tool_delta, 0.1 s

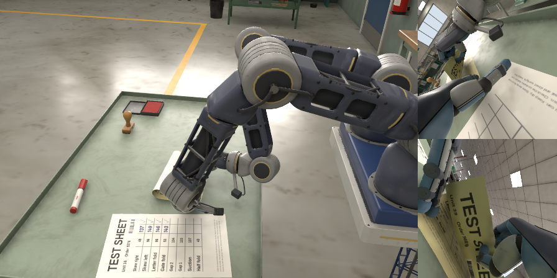R -20 646 970, -62 64 45, -71 -70 3, 0, tips 14 32 90, 16 42 92, 6 38 53, -8 36 47. L -19 706 791, 0 100 1, -7 1 -100, 67, tips 87 -45 64, 22 -119 83, 4 -130 84, -14 -120 84. Camera 695, 2 50 87, 100 -4 0

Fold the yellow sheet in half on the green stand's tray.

R500509507496500501500t501507497i502494496r500499501 L500501501499500500499t499501500i500501501m500498498r500501501
